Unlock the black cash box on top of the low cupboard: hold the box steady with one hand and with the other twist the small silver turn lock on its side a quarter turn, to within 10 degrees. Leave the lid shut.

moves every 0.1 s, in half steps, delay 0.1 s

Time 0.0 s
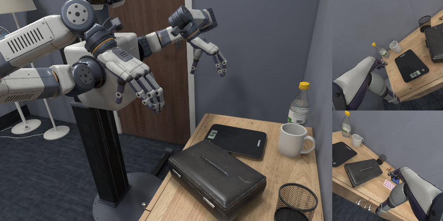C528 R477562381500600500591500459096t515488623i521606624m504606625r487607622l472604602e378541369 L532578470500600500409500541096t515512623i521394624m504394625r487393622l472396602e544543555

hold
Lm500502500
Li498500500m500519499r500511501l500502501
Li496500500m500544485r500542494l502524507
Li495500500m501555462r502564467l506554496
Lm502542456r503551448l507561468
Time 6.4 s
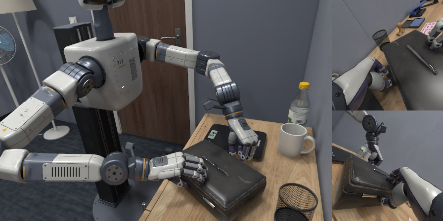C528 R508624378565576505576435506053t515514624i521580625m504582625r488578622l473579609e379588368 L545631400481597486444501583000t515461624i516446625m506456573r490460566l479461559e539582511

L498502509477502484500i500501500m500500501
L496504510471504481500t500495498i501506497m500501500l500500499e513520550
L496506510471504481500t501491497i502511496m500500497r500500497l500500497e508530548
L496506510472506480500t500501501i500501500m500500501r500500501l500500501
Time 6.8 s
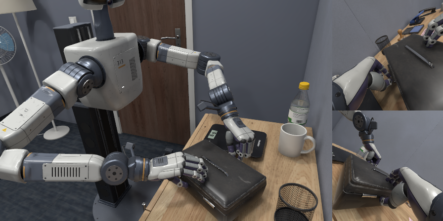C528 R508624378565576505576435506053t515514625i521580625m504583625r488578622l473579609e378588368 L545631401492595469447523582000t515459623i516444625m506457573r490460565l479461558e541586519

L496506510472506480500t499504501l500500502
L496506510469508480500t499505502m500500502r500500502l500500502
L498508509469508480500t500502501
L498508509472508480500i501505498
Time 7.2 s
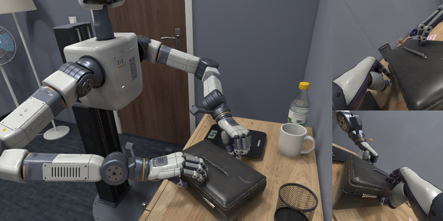C528 R508624378565576505576435506053t515514625i521580625m504583625r488578622l473579609e379588368 L544631402503587450456546577000t515463625i515440627m506457574r490460566l479461560e540598528

L498508509475510480500
L499508510478510480500i501507498
L499508510479510481500i501507498
L499510507481510482500i501508498
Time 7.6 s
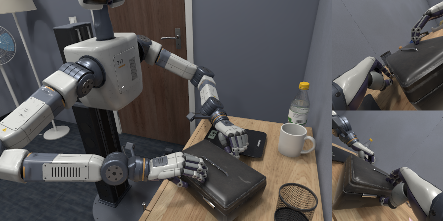C528 R508624378565576505576435506053t515514625i521581625m504583625r488578622l473579609e379588368 L543631404511576436469564571000t515463625i515440626m506457574r490460566l479461560e535610534

L499512507482510481500t500500499i501509497
L500512508485510481500
L502514507488510481500i502509497
L500516506489510482500i501508497
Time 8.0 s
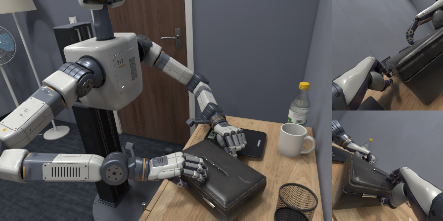C528 R508624378565576505576435506053t515514625i521581625m504583625r488578622l473579609e379588368 L543632405516567427484574565000t515462624i516443625m506457574r490460566l479461560e529618538

L502516504492510485500
L503516503497512486500i501507498
L506518500498510487500
Rt500503499 L507518498500506492500
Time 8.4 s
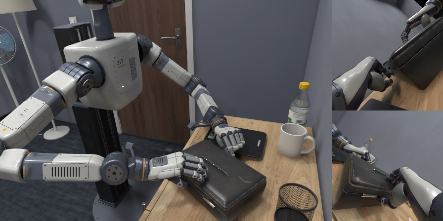C528 R508624378564576504576435506053t515514625i521581625m504583625r488578622l473579609e379588368 L543633406517561423498578562000t515463624i516444625m506457574r490460566l479461560e527621539

L508514500
Rt500503500 L513502504
Rt501503500 L516490509
L522474518
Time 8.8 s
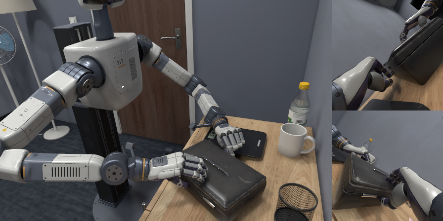C528 R508624378565576505576435506053t514514624i521581625m504583625r488578622l473579609e379588368 L544632407517561423499578562000t515463624i517449624m506457574r490460566l479461560e528620540

L519466518i500499501
L513476512i499496501
L506492503i499495501
hold
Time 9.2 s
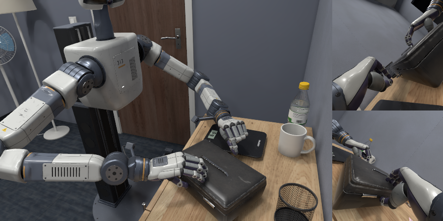C528 R508624378565576505576435506053t514514624i521581625m504583625r488578622l473579609e379588368 L546627410517562423499578562000t515463624i516446625m506457574r490460566l479461560e532615543

Li500498501
R499510499t501502500i500498500m500498500 L501496499501500501500t500508500i499491500
R490496499t500501500i500499500m500499500 L503476500504500504500t500519500i499481500
R480480498t500499500i500501500m500501500r500501500l500501500 L503454503510500507500i499482500
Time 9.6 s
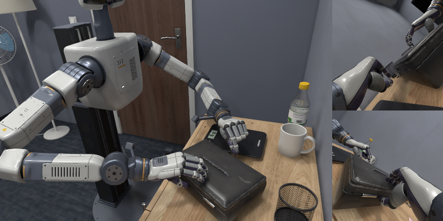C528 R507624378564577505577436506052t515515624i521581625m504583625r488578622l473579609e378587368 L546626410516563424498577563008t515470624i516437625m506457574r490460566l479461560e533613543

R477464498t500496500i500503500m500504500r500504500l500504500 L500436508513500509500
R480454501t500486500i500512500m500512500r500515500l500515498 L498434514513500509500t500504500
R483448501t500476499i500522500m500522500r500523500l499523494 L498432520514500508500
R490440499t500478499i500520499m500519500r500524499l499520493 L499428534517500511500e540358521
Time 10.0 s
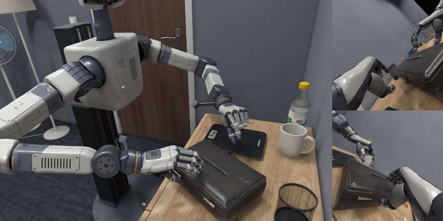C528 R503615378563577505577437506077t515502625i521593626m504594625r488592622l472594607e374577368 L546613412512570430494571570026t515481624i515425625m506457574r490460566l479461560e543592545

R497434500r500515499 L496424545519500512500e532342530
R503444503i500503499 L497440544515500511500
R503458503t501499500l500502499 L497460533512500508500
R503480500 L499484518
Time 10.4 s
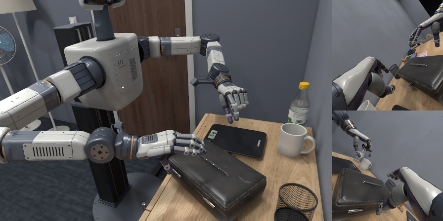C528 R503604378563577505577437506096t515488623i521604625m504606625r487607621l472603603e373573368 L545601421507578438488563577026t515482624i515425625m506457574r490460566l479461560e547567551

L500494506
hold
hold
hold
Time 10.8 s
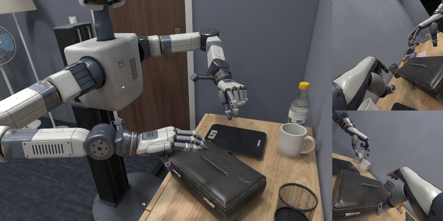C528 R503603378563577505577437506096t515488623i521605625m504606625r487607621l472604602e373573368 L545600422507579438488562578026t515482624i515425625m506457574r490460566l479461560e547565551

hold
L500500500
L497498500
hold
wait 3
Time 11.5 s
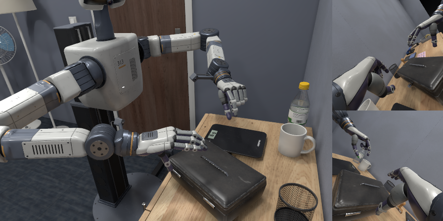C528 R503603378563577505577437506096t515488623i521605625m504606625r487607621l472604602e373573368 L545600422507579438488562578026t515482624i515425625m506457574r490460566l479461560e547565551

hold
hold
hold
hold
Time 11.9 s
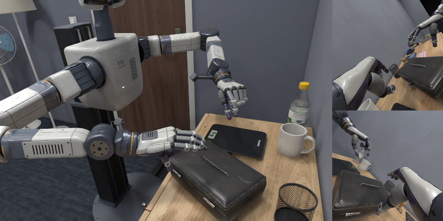C528 R503603378563577505577437506096t515488623i521605625m504606625r487607621l472604602e373573368 L545600422507579438488562578026t515482624i515425625m506457574r490460566l479461560e547565551

hold
hold
hold
hold
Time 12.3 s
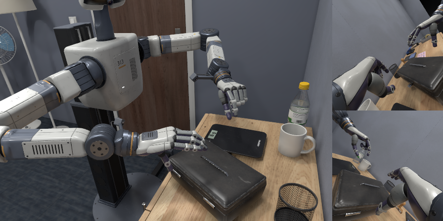C528 R503603378563577505577437506096t515488623i521605625m504606625r487607621l472604602e373573368 L545600422507579438488562578026t515482624i515425625m506457574r490460566l479461560e547565551

done
